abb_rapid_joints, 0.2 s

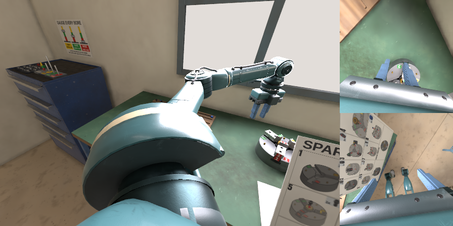R joints 107 18 -72 76 -79 115 -117, 475 -73 333, 0 0 -100, 0 -100 0, 110. L joints 87 61 -78 64 84 -98 90, 514 501 149, 1 1 -100, 100 -3 0, 36. Torso joints 362. Base. Head 80 34. Camera 45 87 489, 15 82 -56, 98 -18 0
T_ROB_R: MoveAbsJ [106.6,17.9,-72.4,76.3,-78.8,115.3,-116.6], vmax, fine, tool0;
T_ROB_R: g_MoveTo 110.0;
T_ROB_L: MoveAbsJ [87.4,61.3,-77.6,64.1,84.0,-98.3,90.5], vmax, fine, tool0;
T_ROB_L: g_MoveTo 35.8;
Set_torso [361.8];
Set_base [0.0,0.0,0.0];
Set_head [79.7,33.8];

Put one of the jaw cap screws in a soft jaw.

T_ROB_R: MoveAbsJ [106.6,17.9,-72.3,76.3,-78.8,115.3,-116.5], vmax, fine, tool0;
T_ROB_L: MoveAbsJ [85.0,69.0,-76.7,67.1,84.6,-96.9,79.8], vmax, fine, tool0;
Set_base [-0.1,0.0,0.0];
Set_head [79.6,33.8];
